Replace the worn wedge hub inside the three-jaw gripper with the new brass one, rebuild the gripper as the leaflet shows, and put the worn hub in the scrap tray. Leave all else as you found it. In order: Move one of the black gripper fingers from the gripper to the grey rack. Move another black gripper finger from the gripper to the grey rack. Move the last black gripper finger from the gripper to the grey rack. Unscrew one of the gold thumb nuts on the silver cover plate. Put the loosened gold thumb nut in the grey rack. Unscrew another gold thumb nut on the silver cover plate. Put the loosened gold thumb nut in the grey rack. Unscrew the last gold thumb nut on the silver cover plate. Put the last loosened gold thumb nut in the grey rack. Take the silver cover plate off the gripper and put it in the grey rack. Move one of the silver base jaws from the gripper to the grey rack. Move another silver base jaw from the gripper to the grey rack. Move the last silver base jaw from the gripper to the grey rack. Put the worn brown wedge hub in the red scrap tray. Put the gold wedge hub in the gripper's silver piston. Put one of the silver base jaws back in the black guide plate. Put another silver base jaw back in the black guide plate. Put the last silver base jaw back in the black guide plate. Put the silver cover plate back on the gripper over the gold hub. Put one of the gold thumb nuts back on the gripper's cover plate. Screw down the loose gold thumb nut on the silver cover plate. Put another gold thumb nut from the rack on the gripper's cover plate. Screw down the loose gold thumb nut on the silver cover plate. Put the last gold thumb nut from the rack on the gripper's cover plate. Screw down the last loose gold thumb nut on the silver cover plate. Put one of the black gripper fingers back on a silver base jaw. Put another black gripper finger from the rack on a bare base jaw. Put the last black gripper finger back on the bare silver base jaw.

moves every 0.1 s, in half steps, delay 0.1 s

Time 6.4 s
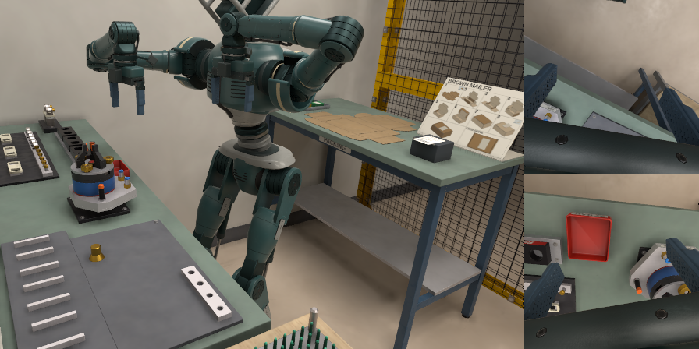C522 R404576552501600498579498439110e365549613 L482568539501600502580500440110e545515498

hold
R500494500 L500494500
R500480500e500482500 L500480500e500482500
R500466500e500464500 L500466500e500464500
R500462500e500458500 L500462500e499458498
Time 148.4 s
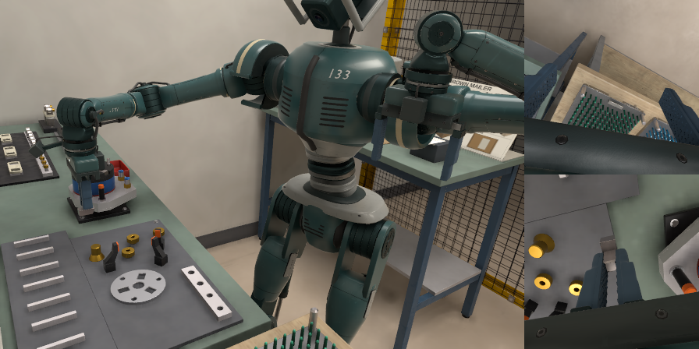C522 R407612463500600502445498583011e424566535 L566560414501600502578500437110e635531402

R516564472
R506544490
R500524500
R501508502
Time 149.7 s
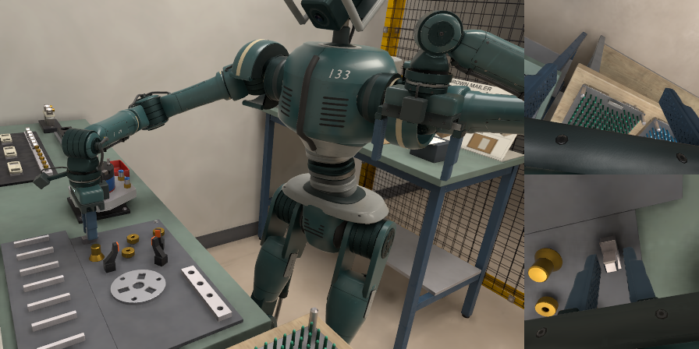C522 R409625458499600502444498583026e427572529 L566560414501600502578500437110e635531402

R499440507500496500500
R494428516502488499500
R488428539502476499500
R482434564500466500500
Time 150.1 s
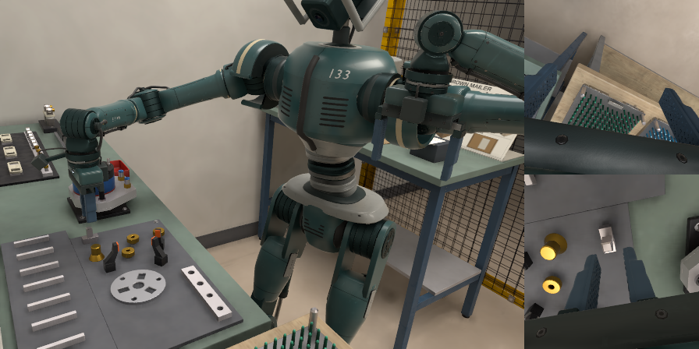C522 R409613460499600502441498580026e425568531 L566560414501600502578500437110e635531402

R477444582500458500500
R476452587500452500500
R475454590502448499500
R475454590502448499500
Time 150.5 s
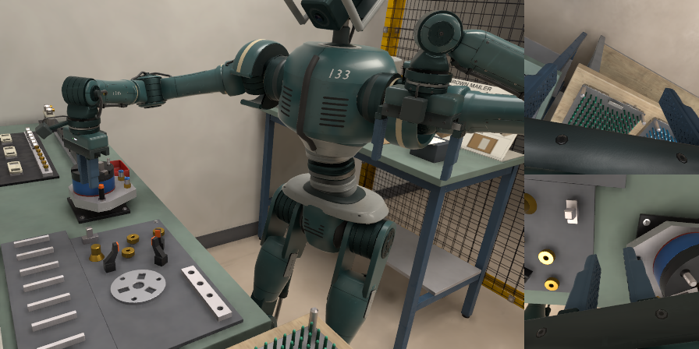C522 R404600476498600501419498558026e424560546 L566560414501600502578500437110e635531402

R475454590499448498500
R473456591499450498500
R474464588502452499500
R477476582502456499500
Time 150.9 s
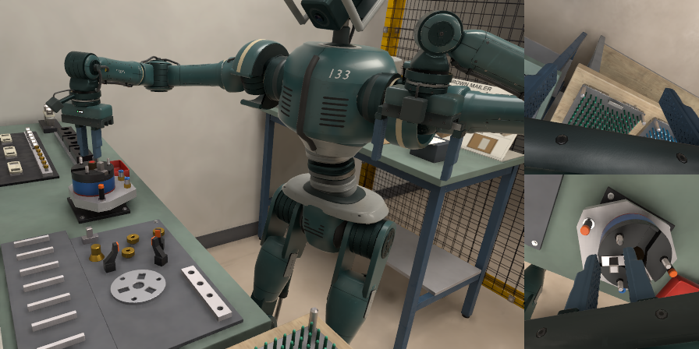C522 R397590496499600500403498523026e427552563 L566560414501600502578500437110e635531402

R486500562500466500500
R490526540500474500500
R495550518
R498564505
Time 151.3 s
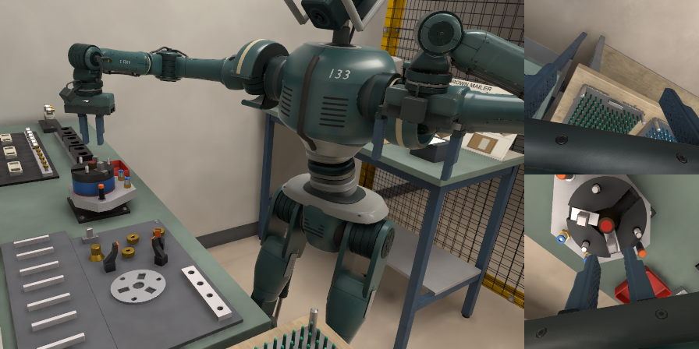C522 R393589510498600500400498495026e431547573 L566560414501600502578500437110e635531402

R500554500
R502536499
R502518499
hold
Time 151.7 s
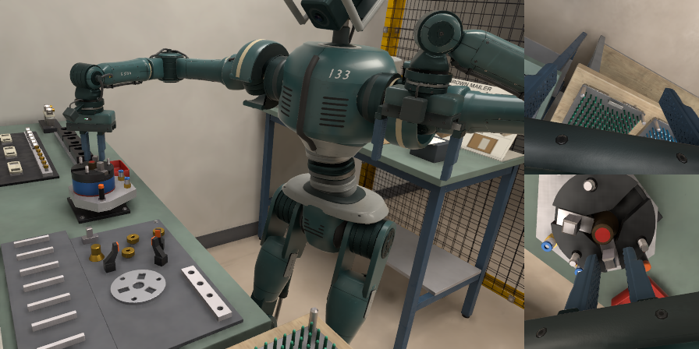C522 R393600510499600501400499494026e432548574 L566560414501600502578500437110e635531402

hold
R500500500500498500500
hold
hold
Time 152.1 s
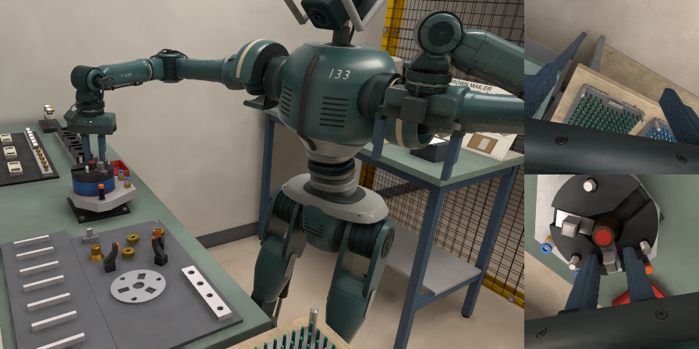C522 R393601510499600501400499494026e432548574 L566560414501600502578500437110e635531402

R500500500500500500474
hold
hold
hold
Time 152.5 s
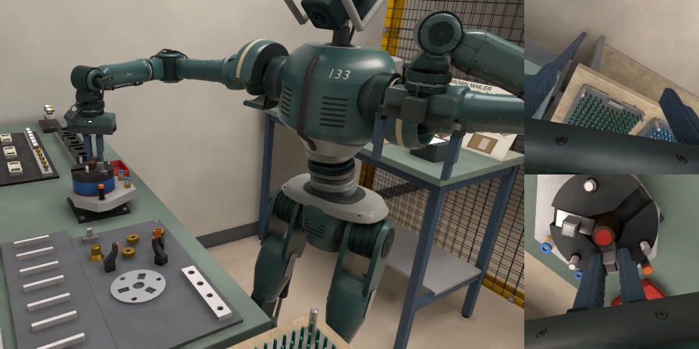C522 R393601510499600501400499493012e432548574 L566560414501600502578500437110e635531402

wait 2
R500496500
R500482500
R499464498
R497440499
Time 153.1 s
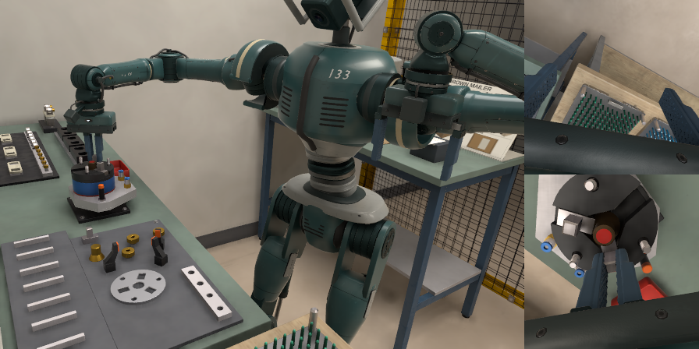C522 R393600510499600501400499493011e432548574 L566560414501600502578500437110e635531402

R499424498
R505426496
R513444489
R529480473
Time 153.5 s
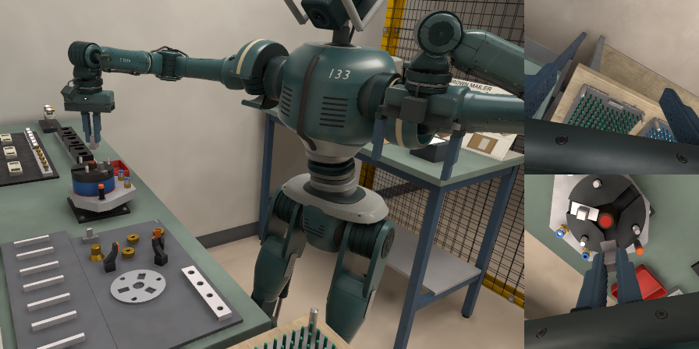C522 R393585510498600500400498493011e431547573 L566560414501600502578500437110e635531402

R545514456
R557542444
R561556437
R564562434e487524469
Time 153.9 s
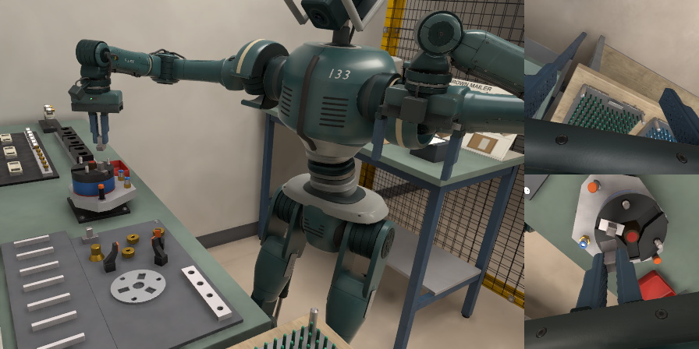C522 R402586501498600501400498493011e429549569 L566560414501600502578500437110e635531402

R565566433
R563566436
R563568441
R559570443
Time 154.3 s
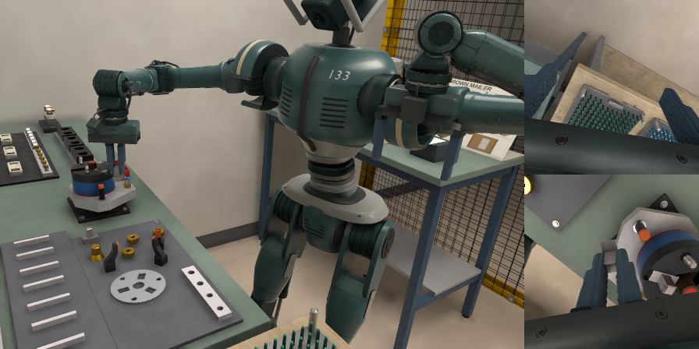C522 R416601487498600501400498493011e426556559 L566560414501600502578500437110e635531402

R554570445
R542570458
R532570469
R517554485
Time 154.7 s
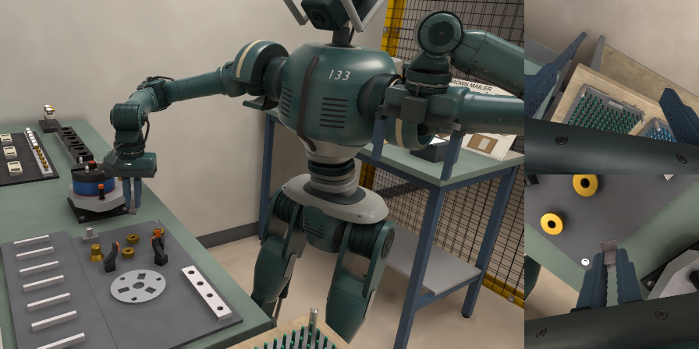C522 R428616475498600501400499493011e425566549 L566560414501600502578500437110e635531402

R505534496
R501516502
hold
hold
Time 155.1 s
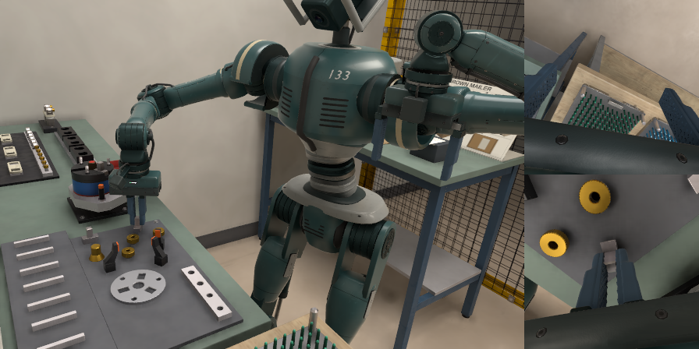C522 R430625473498600500400498493011e426569547 L566560414501600502578500437110e635531402

R500500500500500500500
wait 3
R500500500500500500515
hold
hold
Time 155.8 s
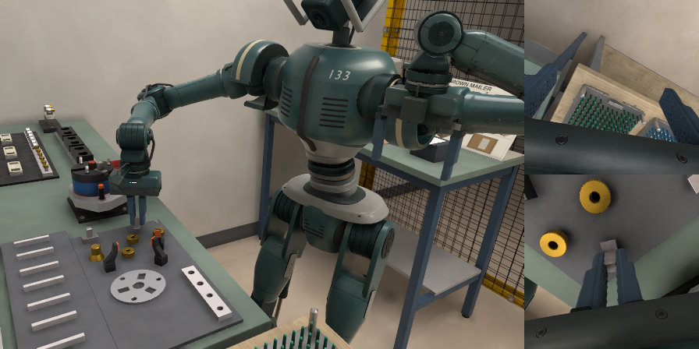C522 R430625473498600500400498494011e426569547 L566560414501600502578500437110e635531402

hold
hold
R500484500
R500462500
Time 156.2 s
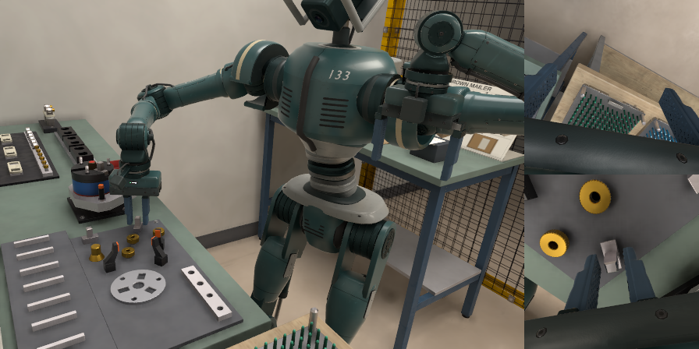C522 R430625473498600500400498494026e426569547 L566560414501600502578500437110e635531402

R493440503500492500500
R485426510502480499500
R467424527500464500500
R448430545500450500500
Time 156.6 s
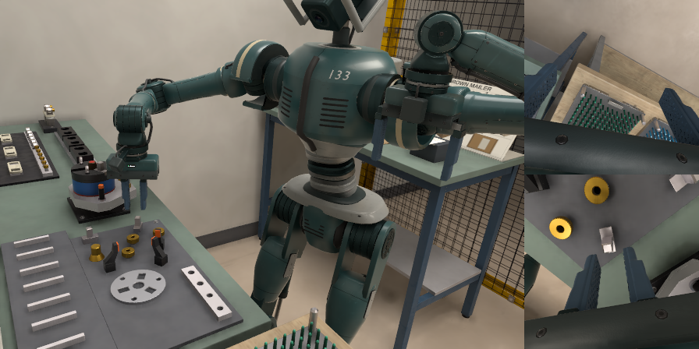C522 R428612474498600500401498486026e425565548 L566560414501600502578500437110e635531402

R437434557500440500500
R435440563502434499500
R435448563502434499500
R431452560500434500500
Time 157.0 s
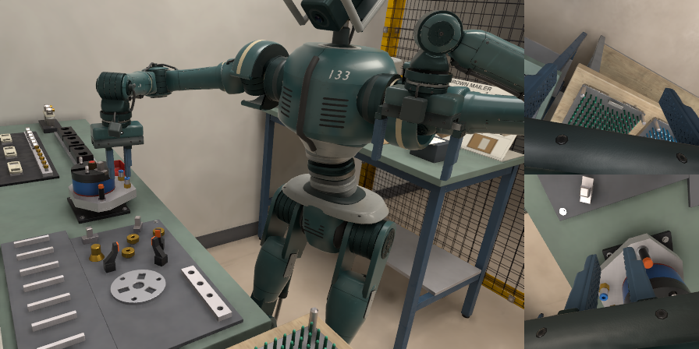C522 R415598485498600500416498446026e426556558 L566560414501600502578500437110e635531402

R438470555500438500500
R447490546500446500500
R465518528500464500500
R484542512501484502500
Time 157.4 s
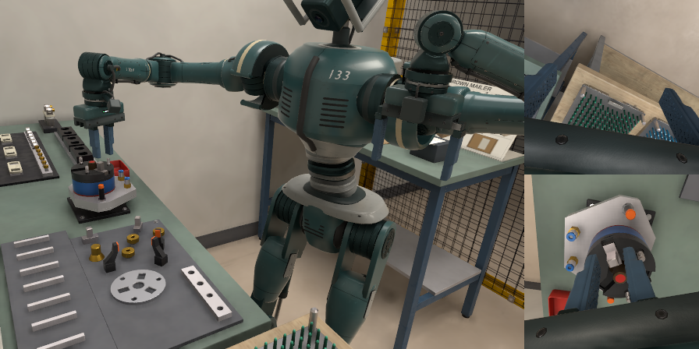C522 R402591496499600499449498414026e428550567 L566560414501600502578500437110e635531402

R495548504501494502500
R498538501
R500522500
hold
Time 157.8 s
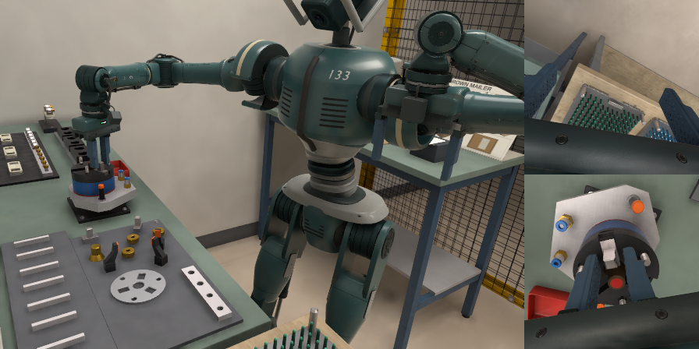C522 R400600497498600499456498410026e429551568 L566560414501600502578500437110e635531402

hold
hold
R500500500500500500474
hold
hold
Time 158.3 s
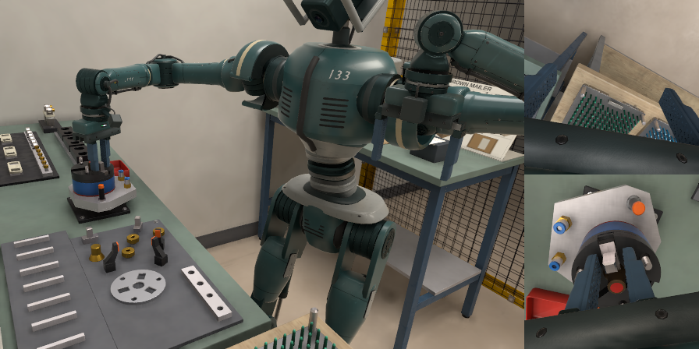C522 R400601497498600499456498410021e429551568 L566560414501600502578500437110e635531402

hold
hold
hold
R500494500
R499480498
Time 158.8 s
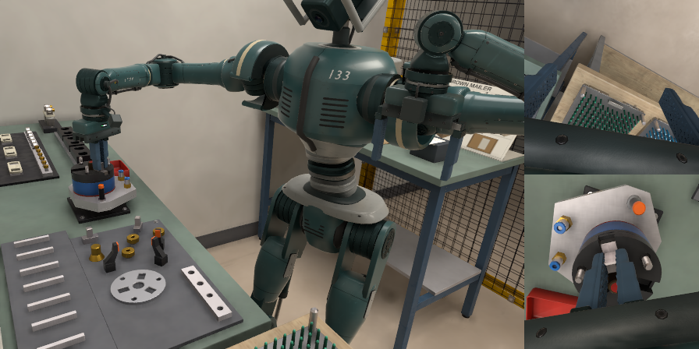C522 R400601497498600499456498410011e429551568 L566560414501600502578500437110e635531402

R501466497
R505456491
R512460479
R525486455
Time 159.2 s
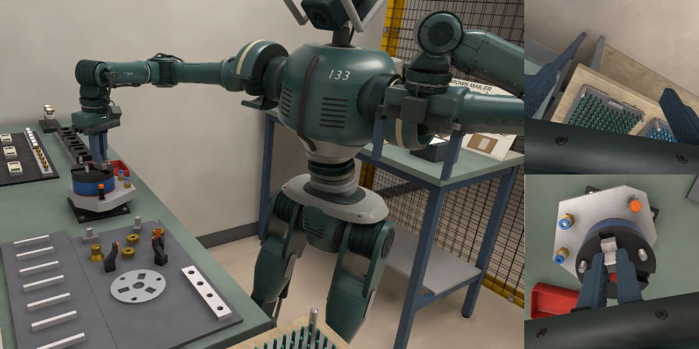C522 R400594497498600498456498410011e428551567 L566560414501600502578500437110e635531402

R535516434
R541540420
R545552414
R545556414
